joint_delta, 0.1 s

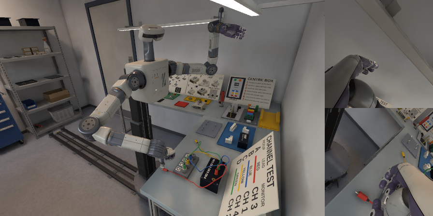R joints 11 67 -31 104 -78 72 91, 370 -313 69, 3 3 -100, -23 97 2, 11, tips 17 28 106, 18 66 108, 6 43 74, -10 40 66, -21 39 59. L joints 78 46 -6 107 77 -90 105, 508 244 722, 34 -93 -14, -92 -36 16, 96, tips 15 12 123, 21 -106 124, 4 -106 125, -13 -107 122, -28 -104 102. Torso joints 823. Base. Camera 763 -825 722, -55 72 -43, 81 58 -6

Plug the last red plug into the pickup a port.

R541440450441450543546501t500500500i500500500m500500500r500500500l500500500 L500500501501501500501500 B500500500
